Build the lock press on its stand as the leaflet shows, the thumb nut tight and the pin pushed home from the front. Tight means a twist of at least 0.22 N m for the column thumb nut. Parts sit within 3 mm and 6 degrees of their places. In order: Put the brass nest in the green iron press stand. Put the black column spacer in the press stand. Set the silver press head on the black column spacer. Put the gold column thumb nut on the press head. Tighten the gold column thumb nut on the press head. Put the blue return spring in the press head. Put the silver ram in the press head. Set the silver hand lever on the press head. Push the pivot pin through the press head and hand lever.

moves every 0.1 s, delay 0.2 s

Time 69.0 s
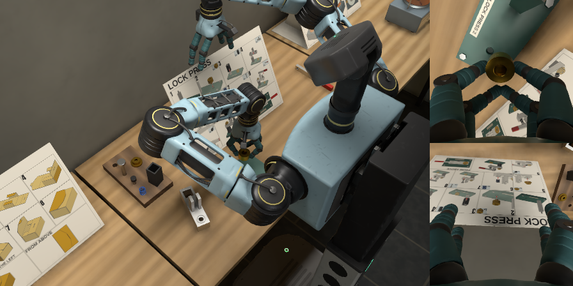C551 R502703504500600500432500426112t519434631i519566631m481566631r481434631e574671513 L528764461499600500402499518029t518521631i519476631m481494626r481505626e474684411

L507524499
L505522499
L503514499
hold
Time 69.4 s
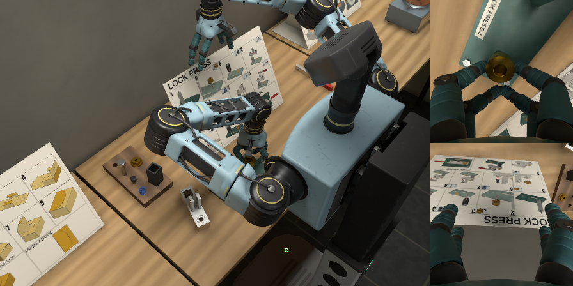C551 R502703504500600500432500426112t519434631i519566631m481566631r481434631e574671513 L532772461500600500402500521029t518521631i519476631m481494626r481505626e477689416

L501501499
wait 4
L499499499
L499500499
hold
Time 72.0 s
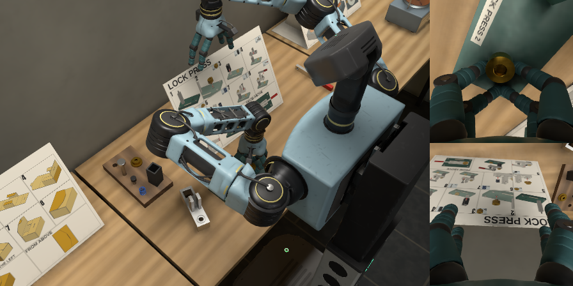C551 R502703504500600500432500426112t519434631i519566631m481566631r481434631e574671513 L533780460500600500402500521029t518521631i519476631m481494626r481505626e477694418

Lt500504500i500496500m500496500r500504500
Lt500510499i500490499m500485502r500517502
Lt500513500i500487500m500480504r500521504
Lt500507500i500490500m500480504r500520504
Li500499500m500486503r500514503
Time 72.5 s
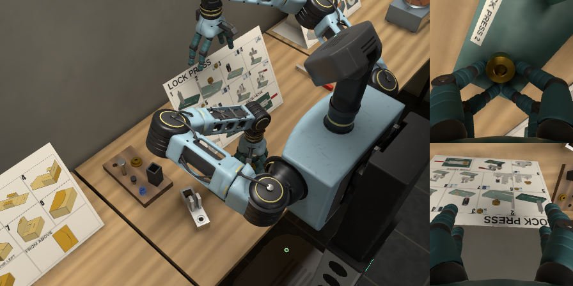C551 R502703504500600500432500426112t519434631i519566631m481566631r481434631e574671513 L533780460500600500402500521035t518525631i519473631m481491626r481508626e477694418

Lm500492501r500508501
Lm500495500
Lm500497500r500503500
hold
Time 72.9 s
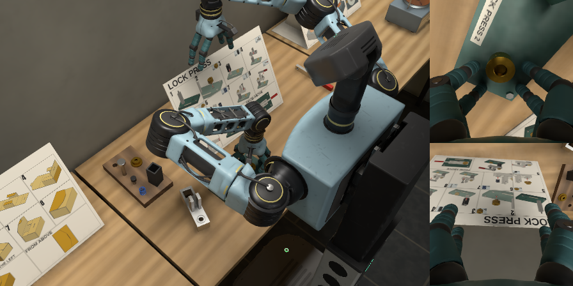C551 R502703504500600500432500426112t519434631i519566631m481566631r481434631e574671513 L533780460500600500402500521054t518534631i519464631m481471631r481529631e477694418

L501495499i500501500e500494499
L501487499
L496473500
L487459500
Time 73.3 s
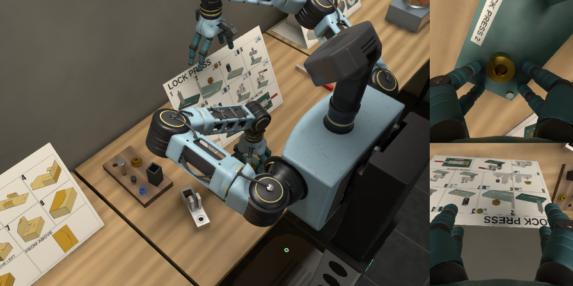C551 R502703504500600500432500426112t519434631i519566631m481566631r481434631e574671513 L533779460500600500402500521051t518534631i519466631m481467631r481532631e477693418

L471452500
L455452499
L443455498
L437457497e483485452
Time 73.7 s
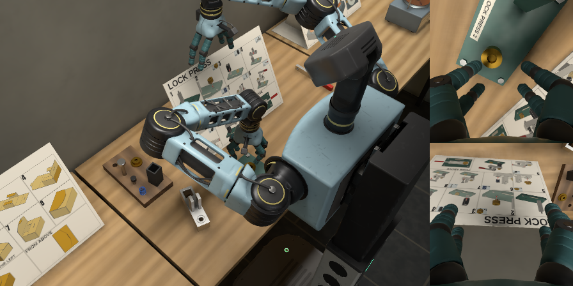C551 R502703504500600500432500426112t519434631i519566631m481566631r481434631e574672513 L527766460500600500402500521051t518534631i519467631m481467631r481533631e475687413

L437460497e488487456
L440462498
L449467499
L461474500
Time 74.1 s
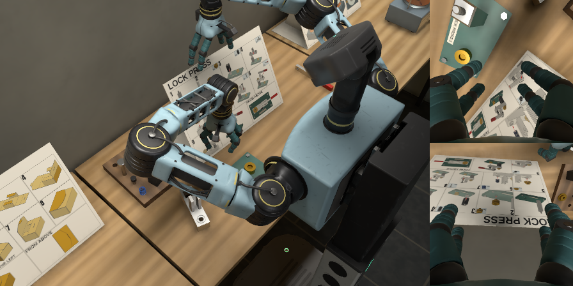C551 R501703504500600500432500426112t519434631i519566631m481566631r481434631e574671513 L506751460500600500402500521051t518534631i519467631m481467631r481533631e468682396

L475484499
L488492499
L496497499500500501500
L500499500
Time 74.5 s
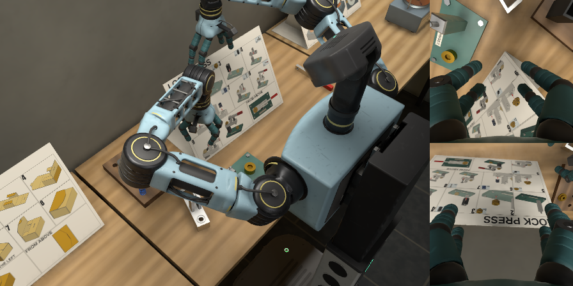C551 R502703504500600500432500426112t519434631i519566631m481566631r481434631e574672513 L493743459500600500402500521051t518534631i519467631m481467631r481533631e467681388

hold
hold
hold
B499500500
B491504500
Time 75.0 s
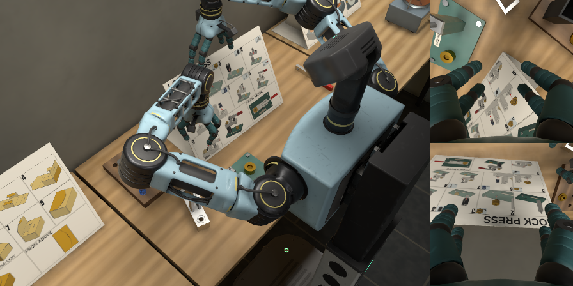C551 R502703504500600500432500426112t519434631i519566631m481566631r481434631e574672513 L493743459500600500402500521051t518534631i519467631m481467631r481533631e467680388

B478511499
B466517499
B464518499
B471514499
